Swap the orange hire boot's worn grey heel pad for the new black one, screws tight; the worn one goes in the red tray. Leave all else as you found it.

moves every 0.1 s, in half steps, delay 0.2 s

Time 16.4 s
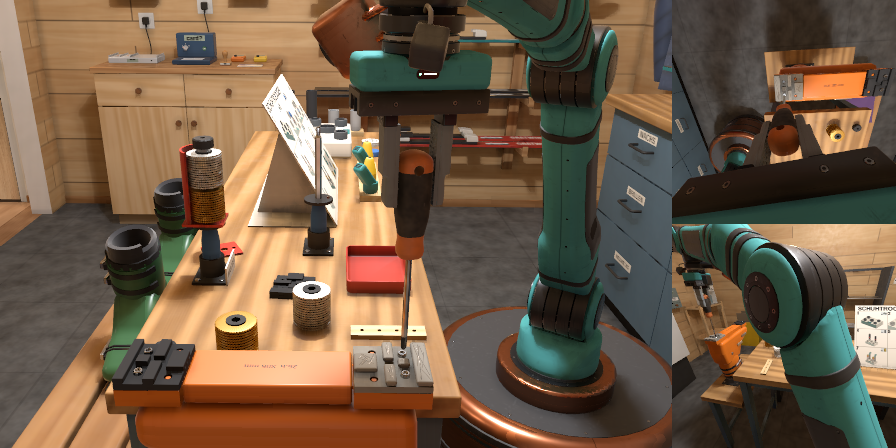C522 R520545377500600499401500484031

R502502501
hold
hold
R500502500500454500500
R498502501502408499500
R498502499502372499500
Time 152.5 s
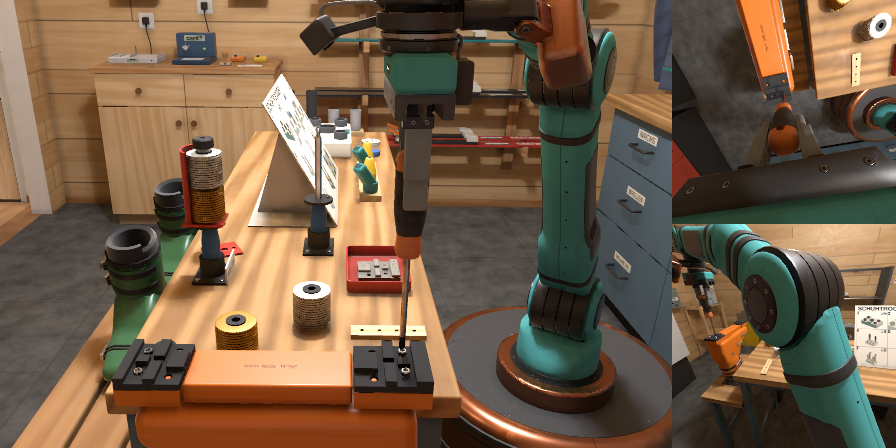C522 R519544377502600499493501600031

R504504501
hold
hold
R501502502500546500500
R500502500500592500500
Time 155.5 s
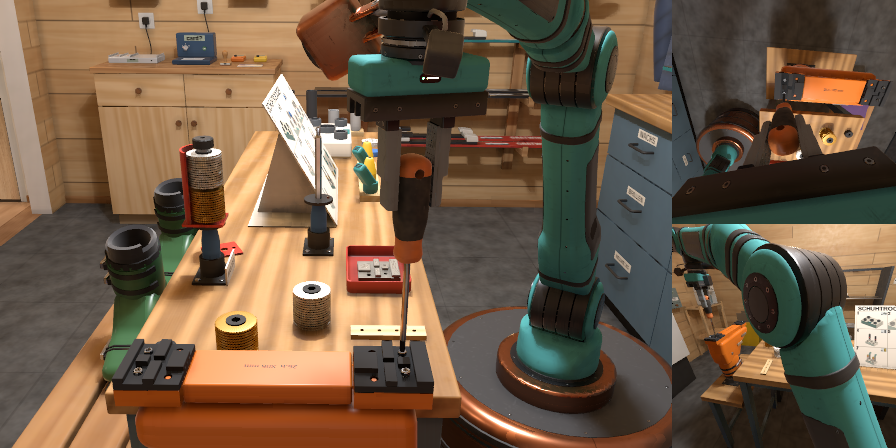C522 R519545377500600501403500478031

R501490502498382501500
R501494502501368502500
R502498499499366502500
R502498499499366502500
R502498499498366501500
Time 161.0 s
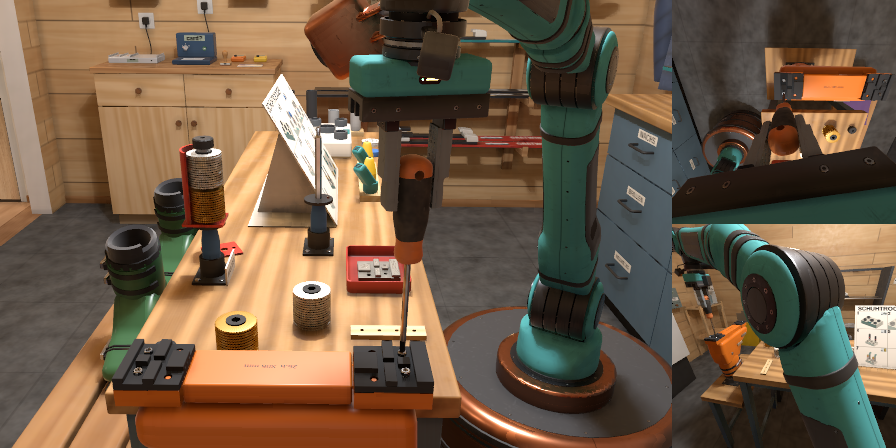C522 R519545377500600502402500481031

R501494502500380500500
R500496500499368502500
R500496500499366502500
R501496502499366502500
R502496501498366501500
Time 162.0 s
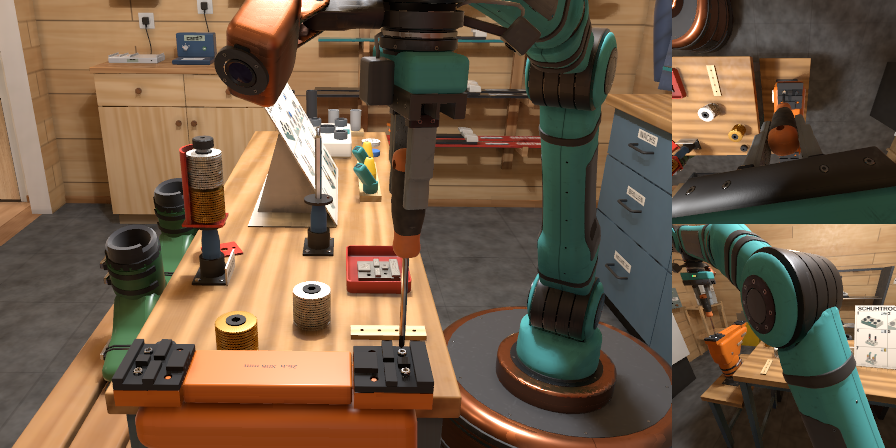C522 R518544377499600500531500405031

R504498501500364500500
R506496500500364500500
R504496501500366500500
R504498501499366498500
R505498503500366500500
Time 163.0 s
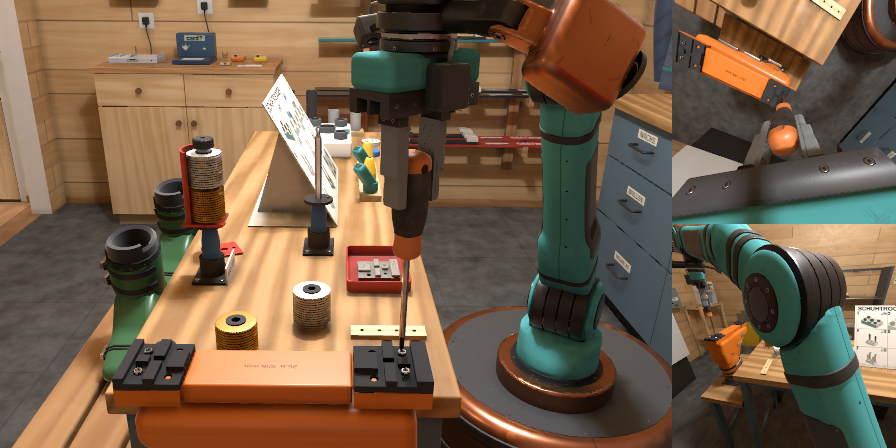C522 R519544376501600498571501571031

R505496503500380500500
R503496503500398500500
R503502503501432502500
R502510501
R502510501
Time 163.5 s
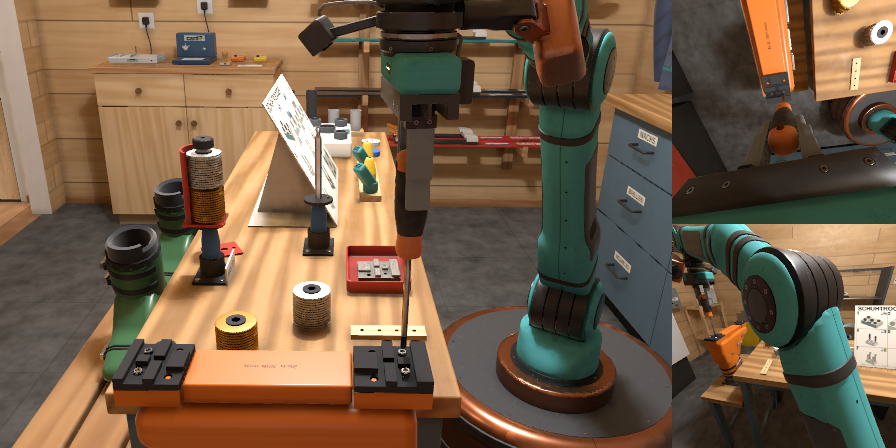C522 R520544377502600499488501599031

hold
hold
hold
R502500499500546500500
R502500499500592500500
R502500499500628500500
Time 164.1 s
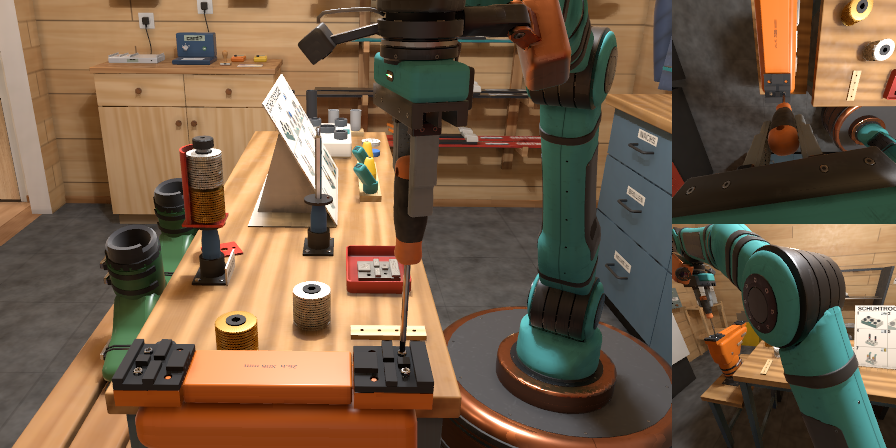C522 R520546377502600500480501598031

R500502500500636500500
R500502500500636500500
R499502502499638498500
R501502502500638500500
R501502502500638500500
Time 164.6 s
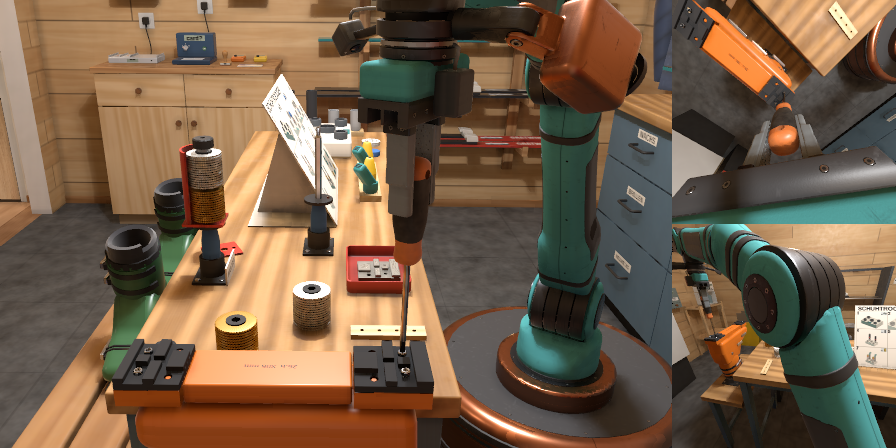C522 R519546376501600499566500575031

R501502502500636500500
R499502504500636500500
R499502504500638500500
R499502504502638499500
R501502504502638499500
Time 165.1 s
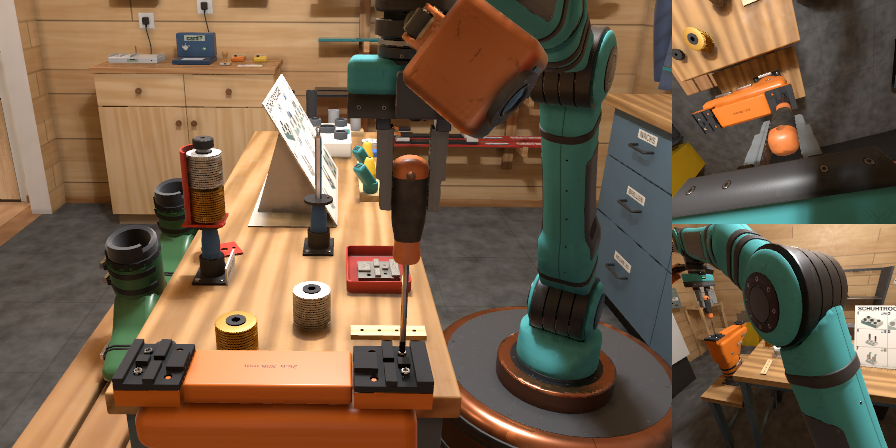C522 R518546376500600498598499482031

R501502504502638499500
R504502505502638501500
R503500503502638501500
R503500503502638499500
R503500503502638499500
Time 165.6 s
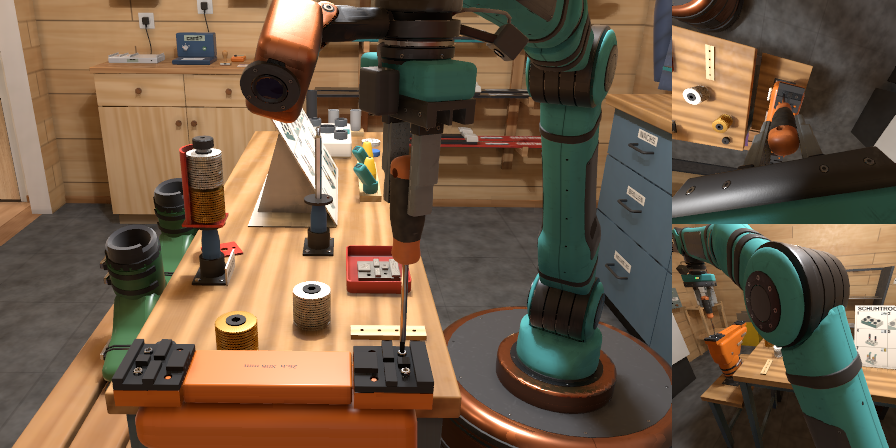C522 R518546377499600498534499406031

R503500503502636499500
R505500503502636499500
R505500503502636499500
R505500503502638499500
R504500501502632499500
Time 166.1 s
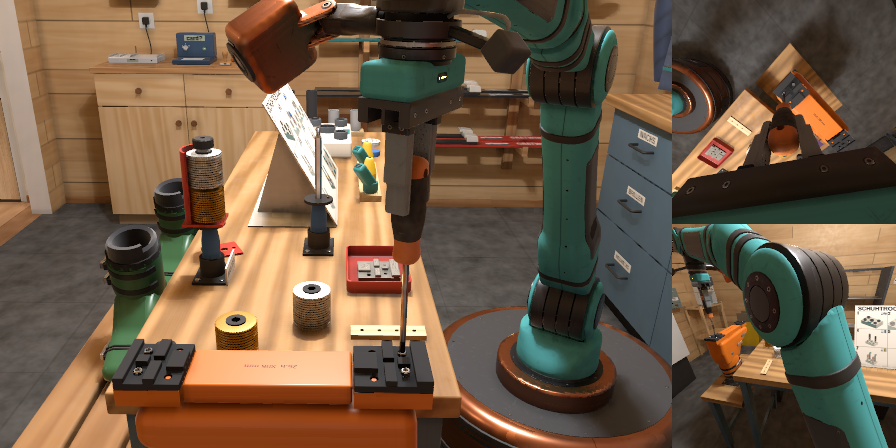C522 R519546378499600500437499422031

R504494501502596499500
R502488501502546499500
R501486502500474500500
R501488504501418502500
R502494501501380502500
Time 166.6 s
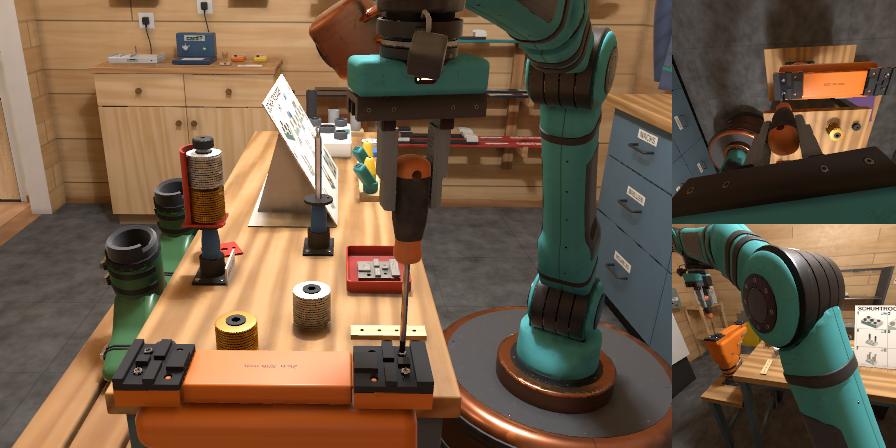C522 R519545377500600501401500483031

R502496499501368502500
R502496499498366501500
R500496500498366501500
R500496500498366501500
R502496499498366501500
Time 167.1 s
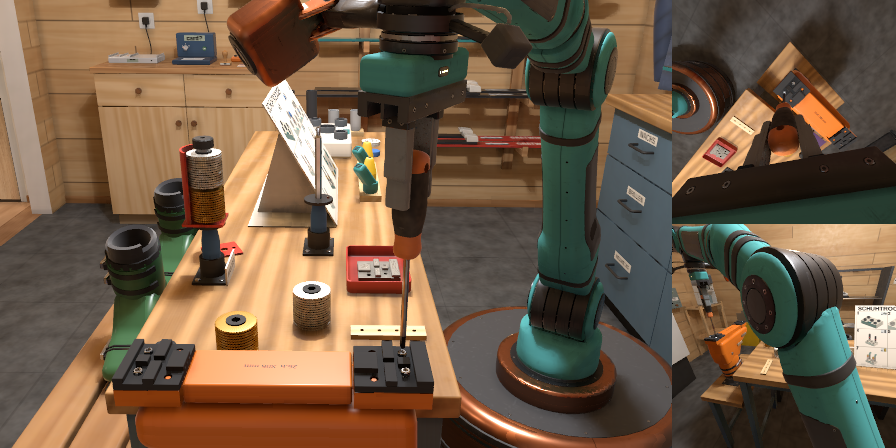C522 R519544377499600501452501413031

R502496499498366501500
R504496499498366501500
R504494499498364501500
R504496499498364501500
R504496501498366501500
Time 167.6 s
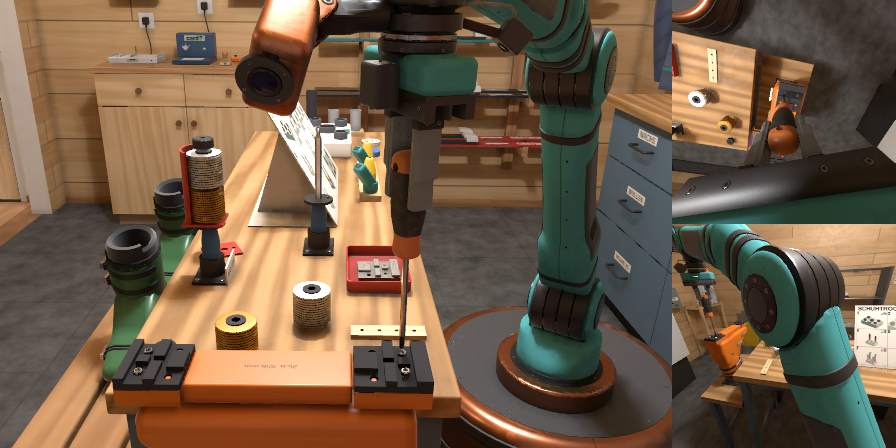C522 R518544377499600500549500413031

R504498501500366500500
R504498501500366500500
R504498499500366500500
R504498499499366498500
R504496501499366498500
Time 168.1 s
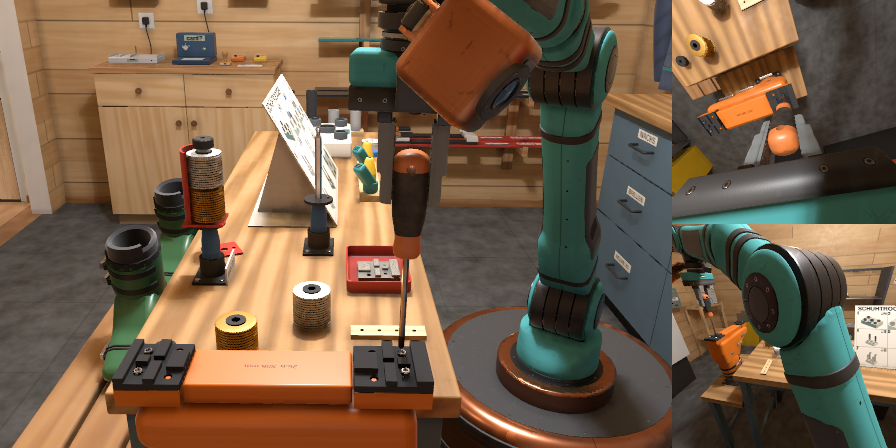C522 R519544376499600498600501497031

R504496501500364500500
R505496503500366500500
R505496503502366501500
R503498503502368501500
R503498503502378501500
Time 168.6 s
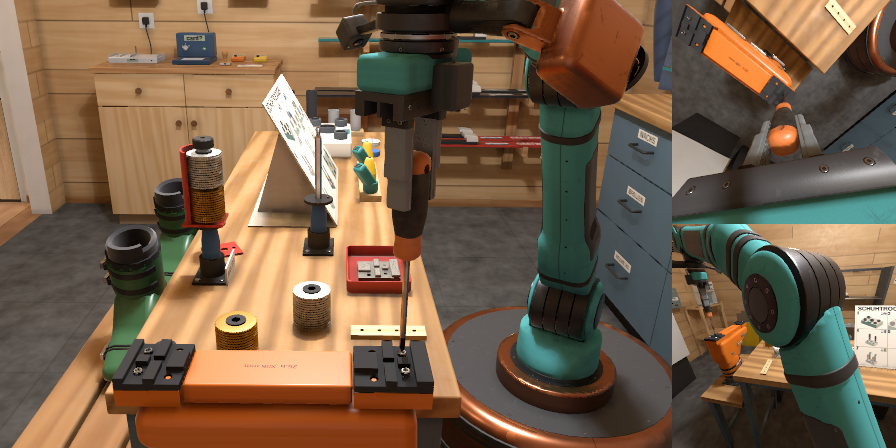C522 R519544376501600498555501583031

R503498503500398500500
R503502503500434500500
R505508503500466500500
hold
hold
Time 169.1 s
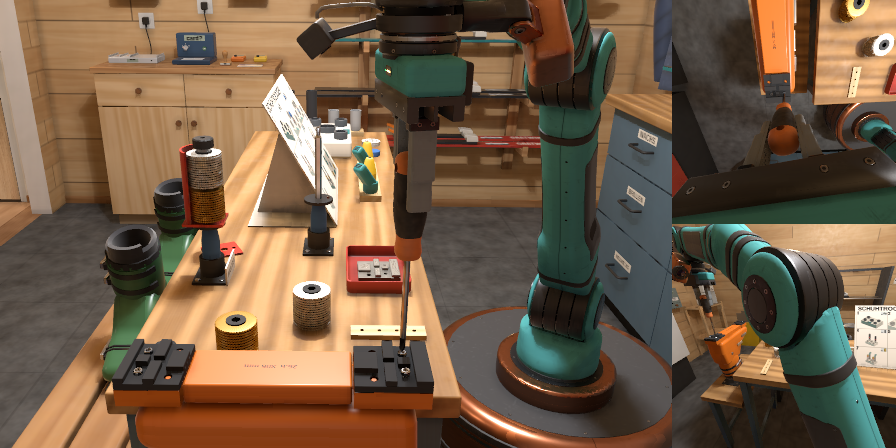C522 R519545377502600499481501598031

R502498501
hold
hold
R502500501500548500500
R502500501500592500500
R502502499500628500500
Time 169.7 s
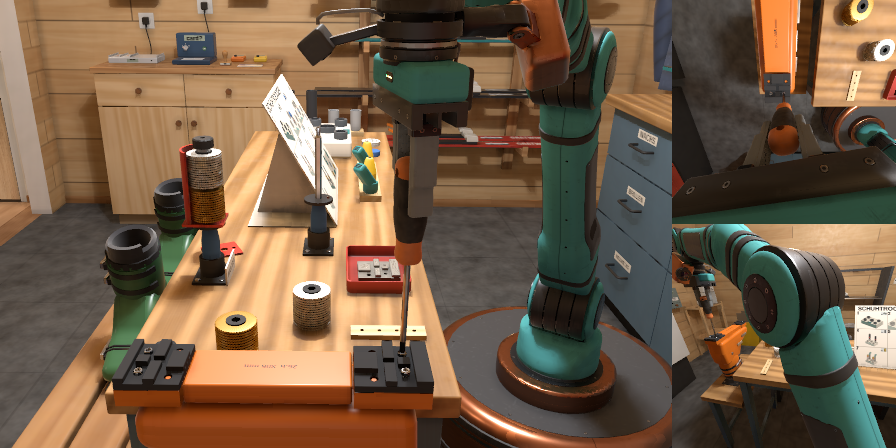C522 R520546377502600500479501598031

R500502500502634499500
R500502500502638499500
R499502502500638500500
R499502504500638500500
R499502504500636500500
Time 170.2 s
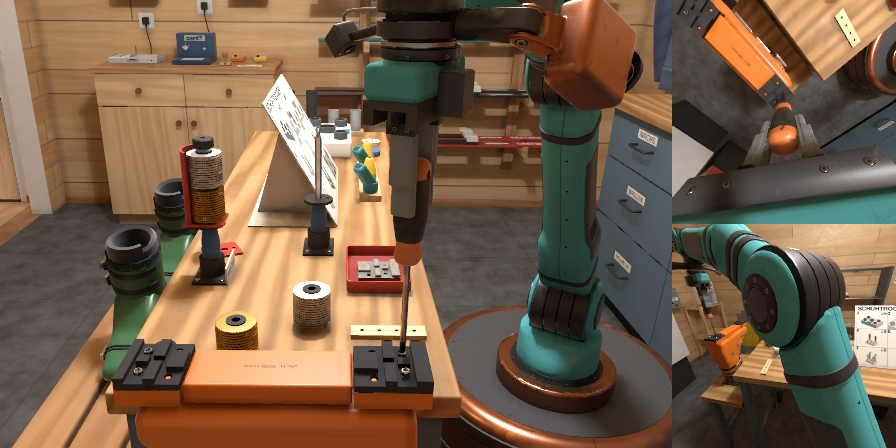C522 R519546376501600499559500581031

R499502502502636499500
R499502502502636499500
R499502504502638499500
R501504504502638501500
R501504504502638501500
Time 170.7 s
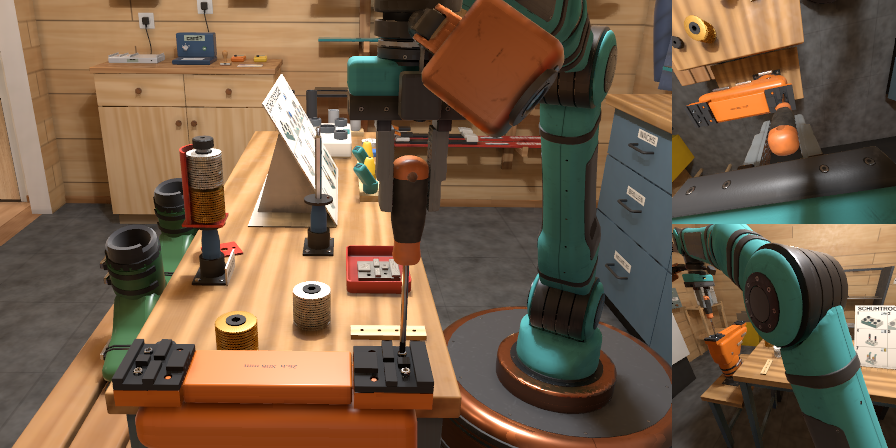C522 R518546376501600498600499491031

R501502504502636501500
R502502506502636499500
R504502505502636499500
R505502505502636499500
R505502503504636499500
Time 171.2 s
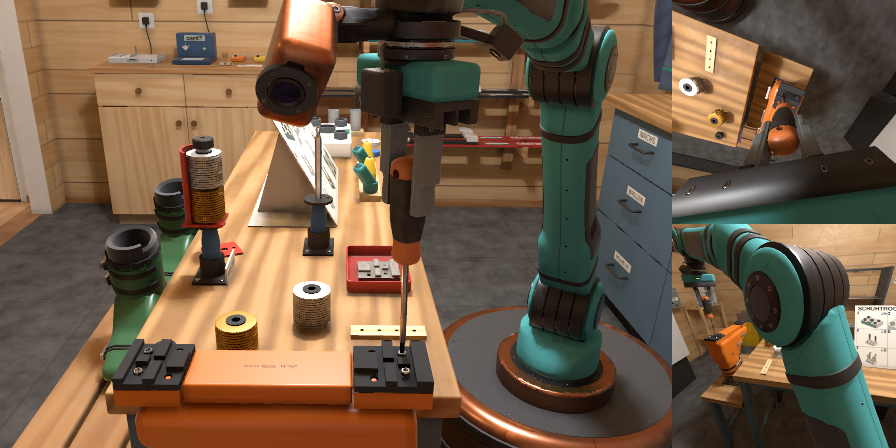C522 R518546377499600498544499410031

R504502501504638499500
R504502501504638499500
R504502501502638499500
R504502501502636499500
R504502501502632499500
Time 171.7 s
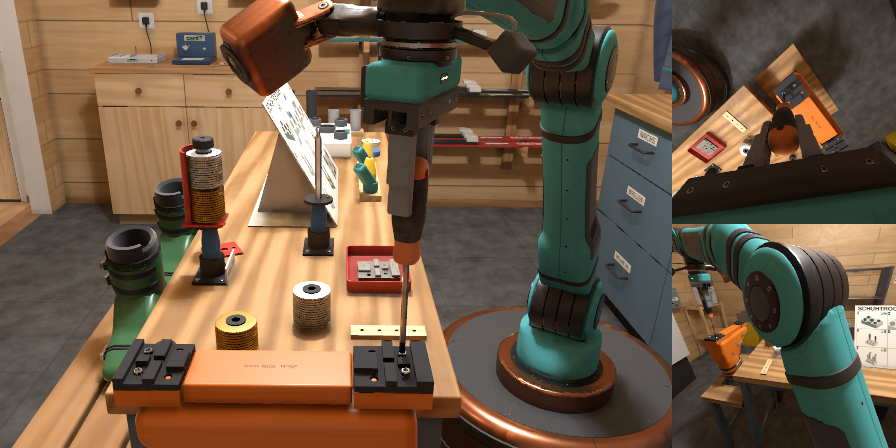C522 R519546377499600500445499417031

R504494501502596499500
R504486501500546500500
R502484501500474500500
R501486502500416500500
R501494502500380500500
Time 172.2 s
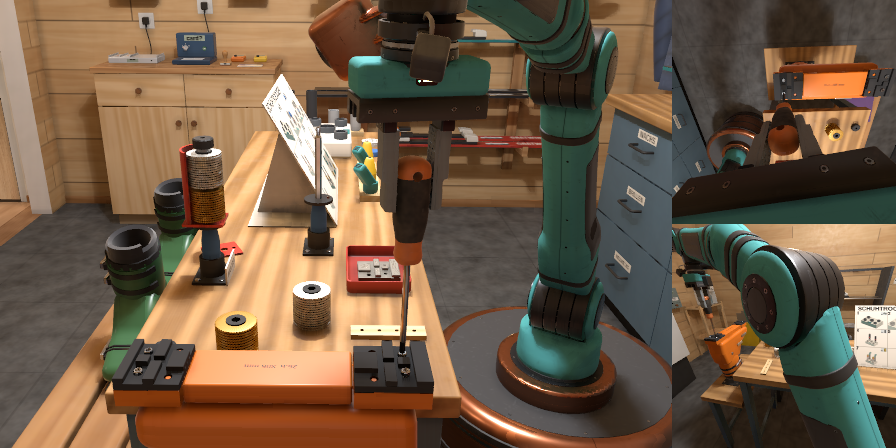C522 R519546377500600501401500483031

R501498502500368500500
R501498502498366501500
R501498502498366501500
R500498500498366501500
R502498499498366501500
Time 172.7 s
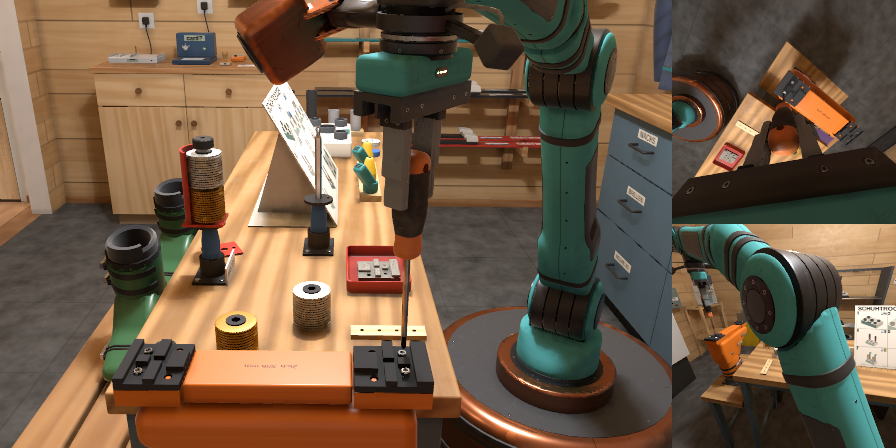C522 R519544377500600501443501418031

R502496499498366501500
R504496499498366501500
R504496499498366501500
R504496499498366501500
R504498499498364499500
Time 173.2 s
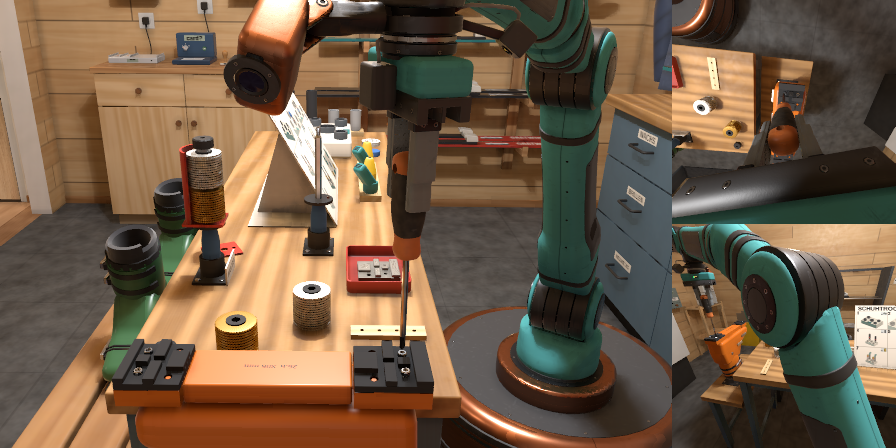C522 R518545377499600500540501408031

R502496501498364499500
R502498501499366498500
R502496501500366500500
R504496501500366500500
R506496500500366500500
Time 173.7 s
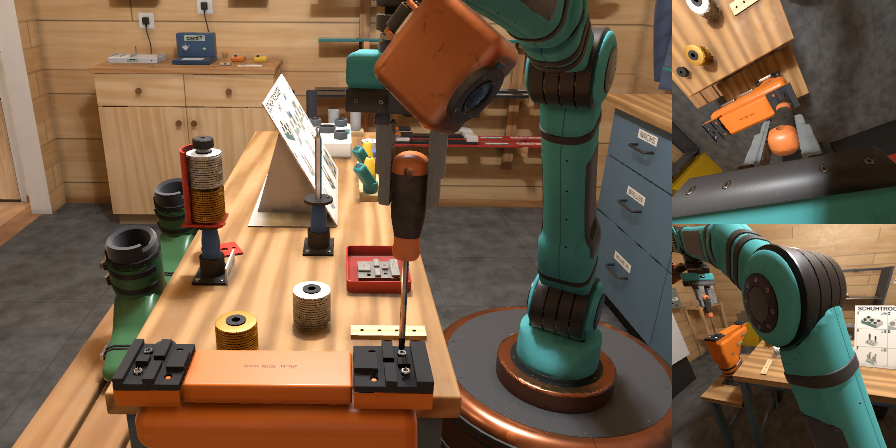C522 R518545376500600498599500487031

R507498502500366500500
R505498503500366500500
R504498505500366500500
R503498503502366499500
R503498503502378499500
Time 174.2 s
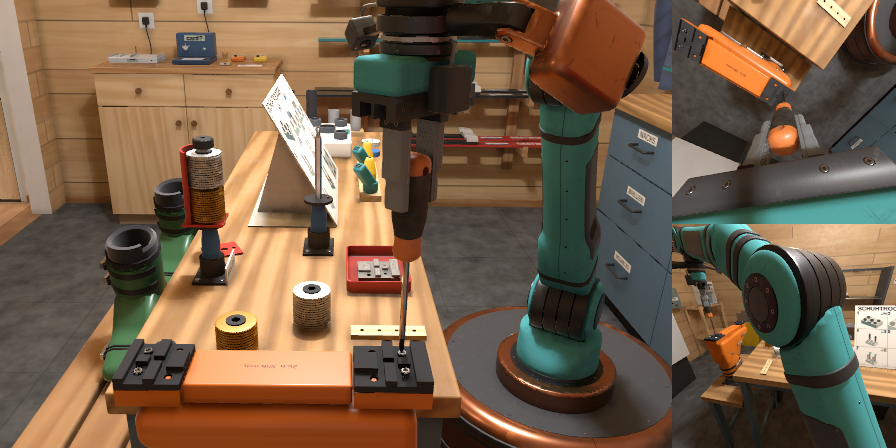C522 R519545376501600498563501577031

R502498501502398501500
R502504501501434502500
R505510503
R505510503500490500500
hold
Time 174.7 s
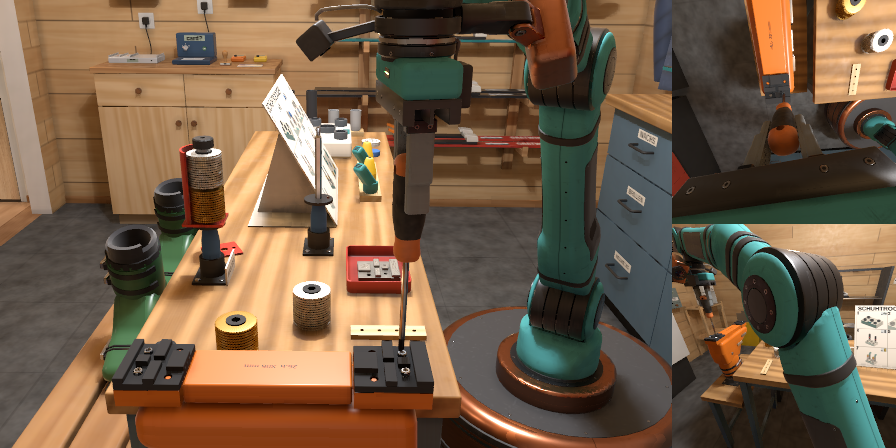C522 R519545377502600500484500599031

hold
hold
R502504499502540499500
R499502498502578499500
R499502496502610499500
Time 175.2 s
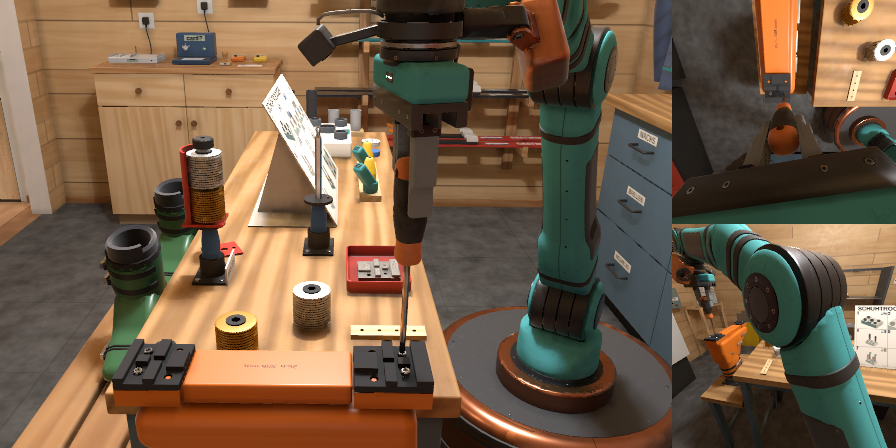C522 R520546377502600499479501598031

R499500498500616500500
R500500500500618500500
R498500501501618502500
R498500501500618500500
R500500500501616502500
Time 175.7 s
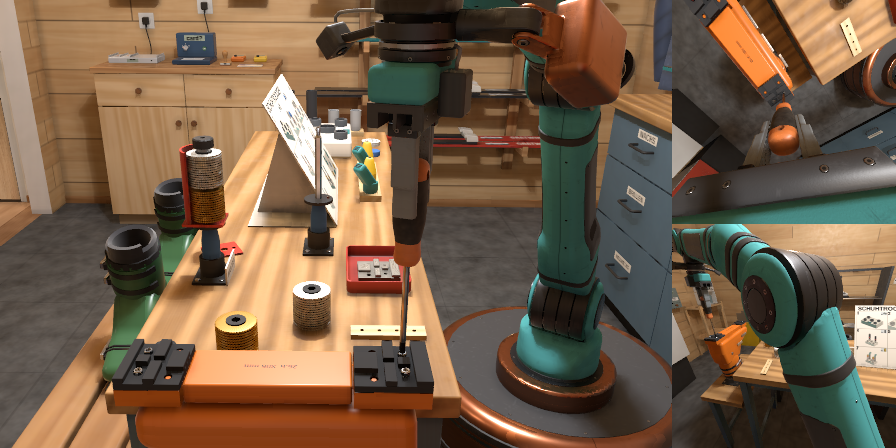C522 R519546376502600499548500588031

R501500502501616502500
R501500502501616502500
R501500502501618502500
R501502502501618502500
R501500504501618502500
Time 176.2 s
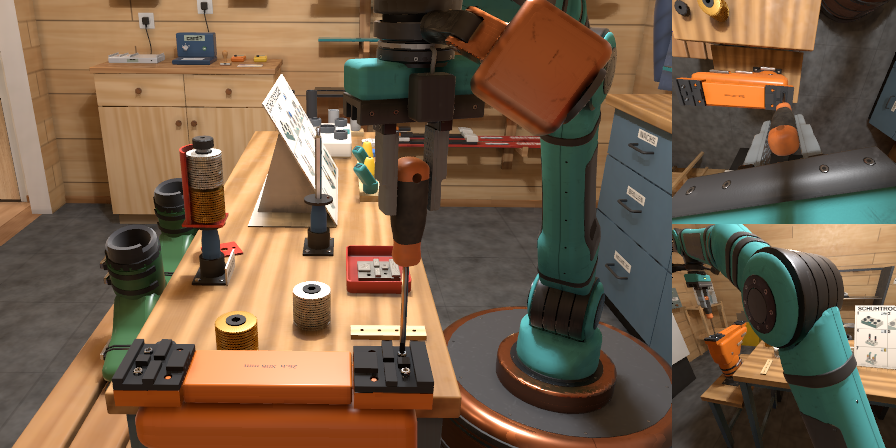C522 R519546376501600499598499520031

R501500504501618502500
R499500504501620502500
R499500504501616502500
R501500504501594502500
R501500504501568502500
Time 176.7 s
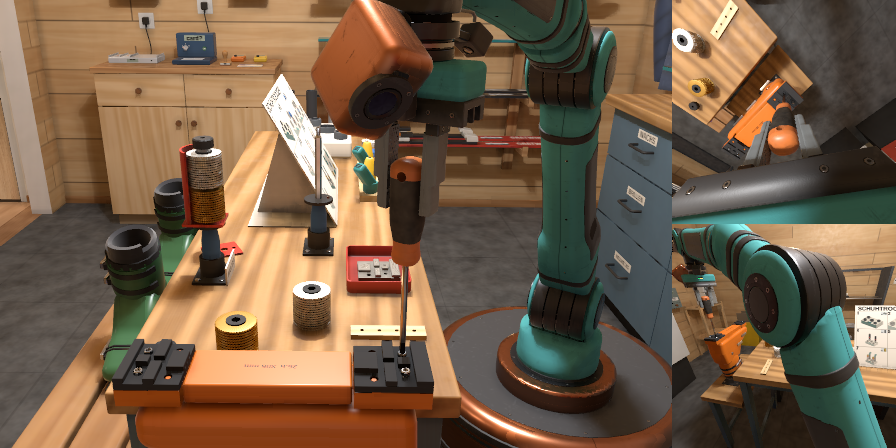C522 R518546376500600498578499438031

R503500503502550501500
R503500503502546499500
R503500503502544499500
R502496501500500500500
hold
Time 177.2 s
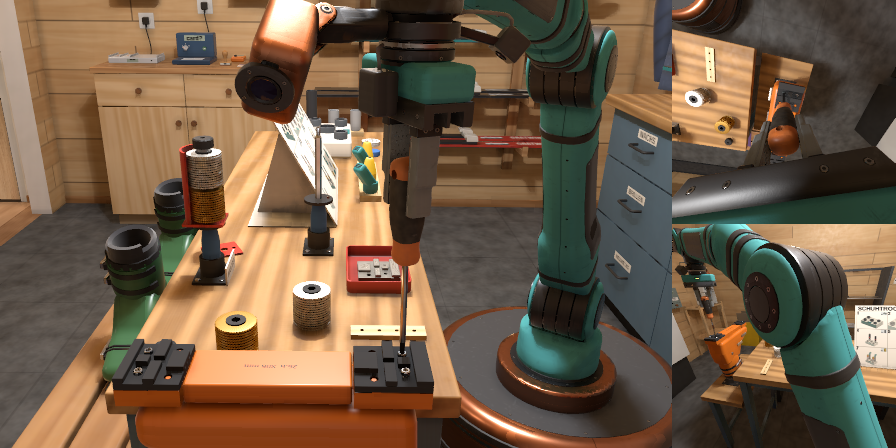C522 R518546377499600499538500407031

hold
hold
hold
R502494501
R504484501
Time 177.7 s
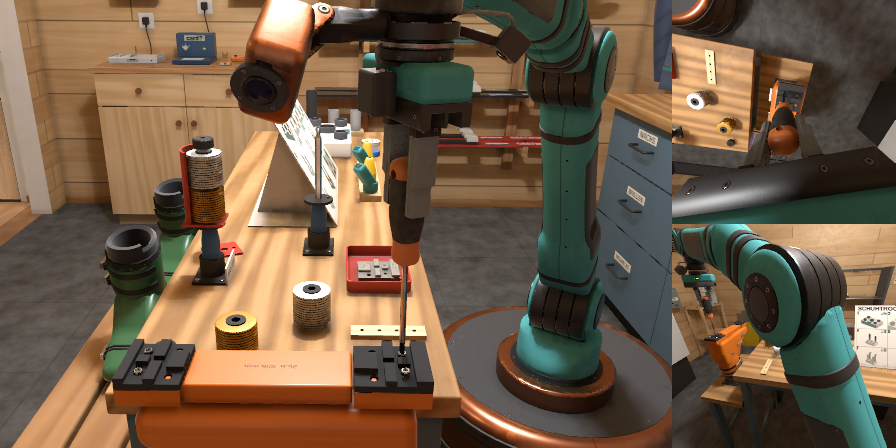C522 R518546377499600499538500407031

R504472499501492502500
R505468496501456502500
R505472495501412502500
R506480492500382500500
R505482490500370500500
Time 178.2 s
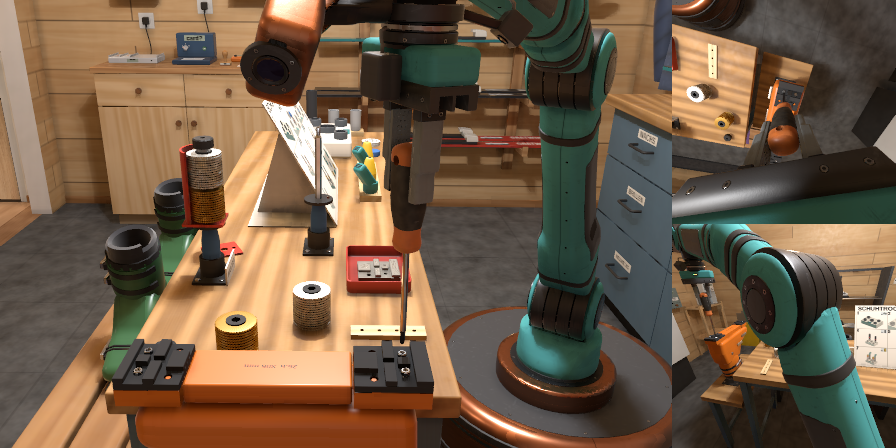C522 R518542376498600499550500413031

R507484488500368500500
R508486485500368500500
R510490485502368499500
R512494484501368498500
R512496484501368498500
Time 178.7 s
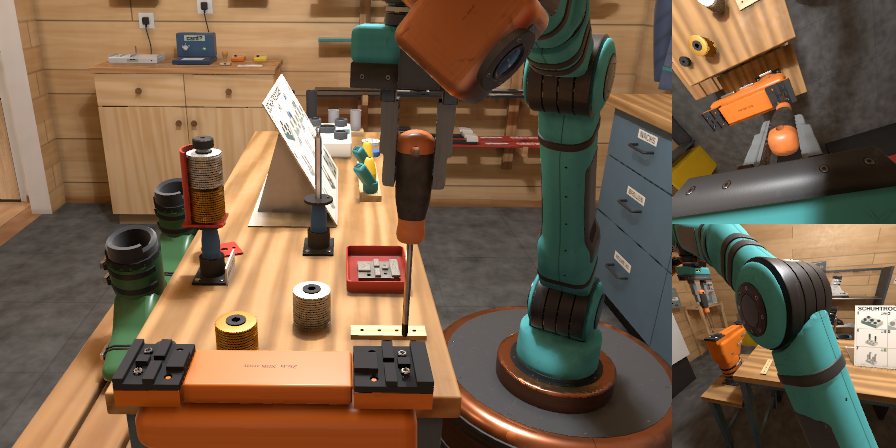C522 R519539373499600498600501493031

R512496484501368498500
R511496487500370500500
R509496489500368500500
R509496493500368500500
R507496496502372499500
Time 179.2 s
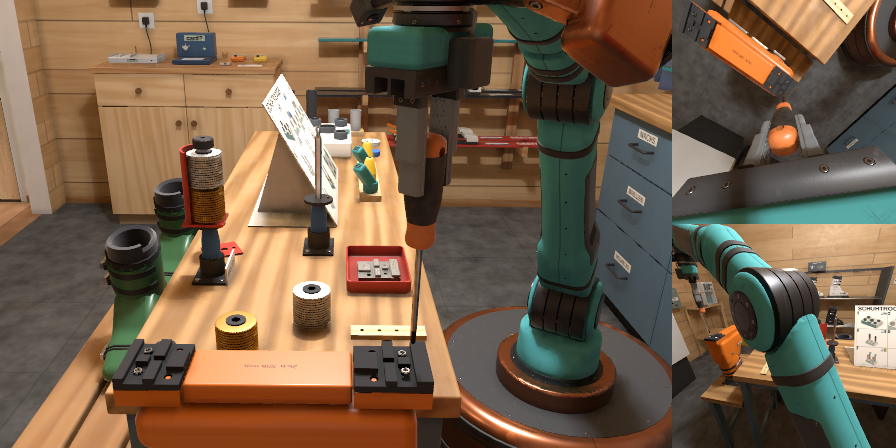C522 R521539370501600498560501580031

R506498498502396501500
R506498500502424501500
R504498501501458502500
hold
R502498501500496500500
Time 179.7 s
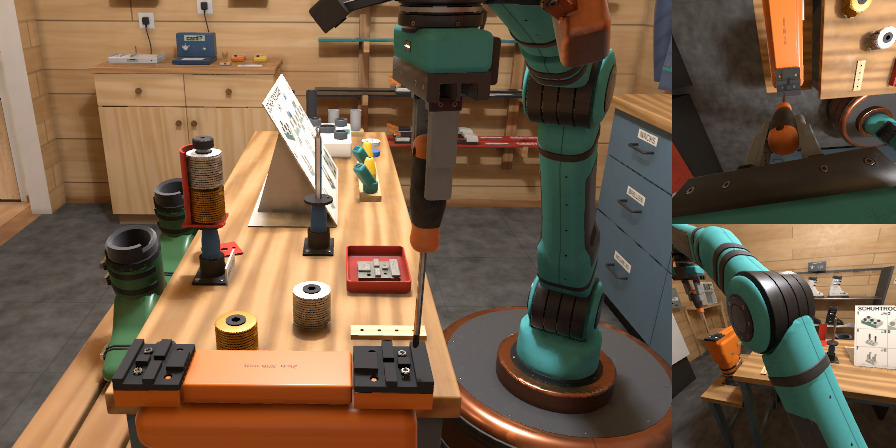C522 R522539369501600500484500599031

hold
hold
R502496501
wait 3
R492510500499500498500
R483524499
R480530497499500496500
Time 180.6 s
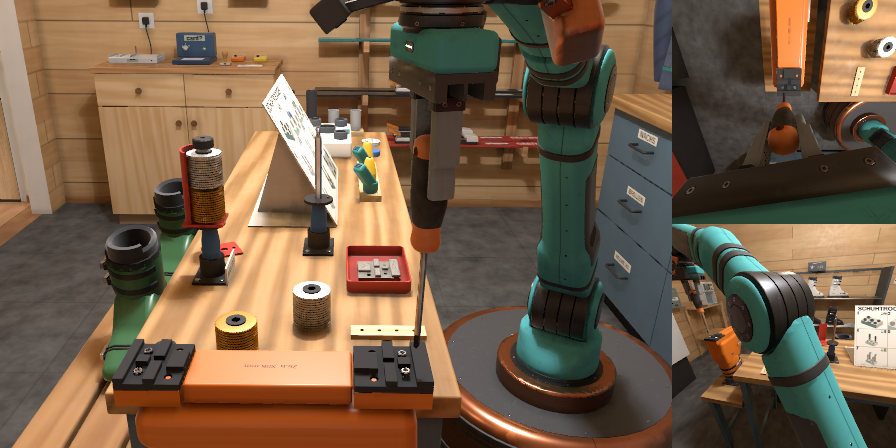C522 R522539369501600500479500598031

R489524499
R498516501
R502512501
R504508501
hold
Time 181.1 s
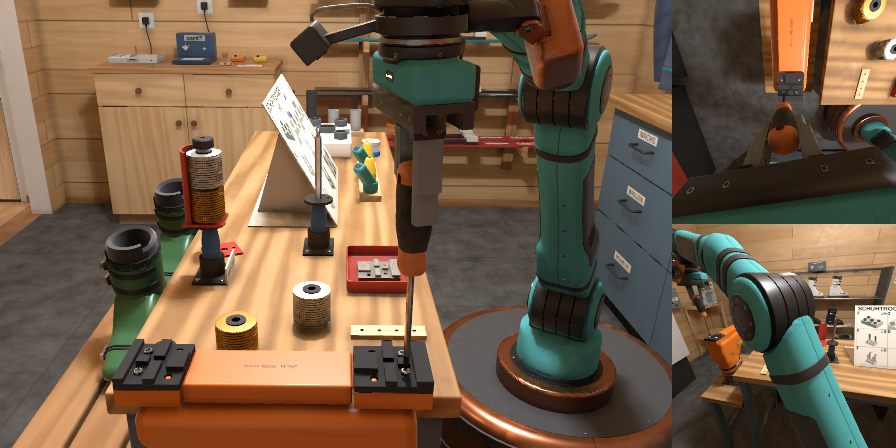C522 R519545368503600500479501598031

hold
hold
R500502500500544500500
R500502500500590500500
R500504500500628500500
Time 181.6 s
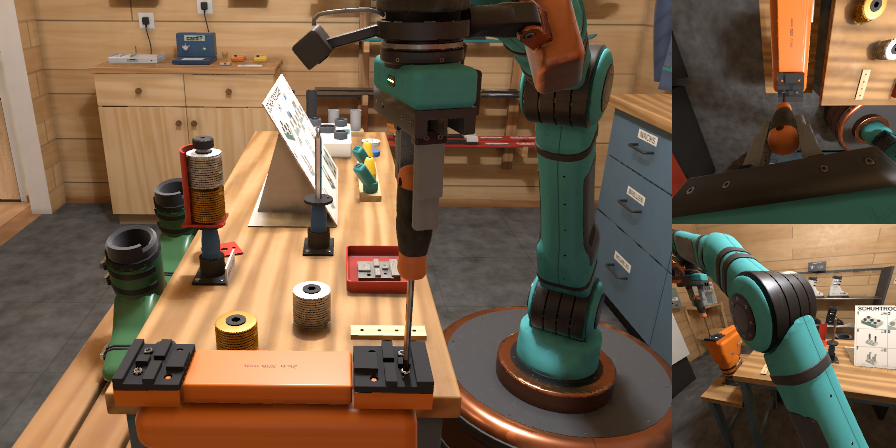C522 R519545368503600500480501598031

R500504500498636501500
R501504502498638501500
R499504502498638501500
R500504500500638500500
R500504500500636500500
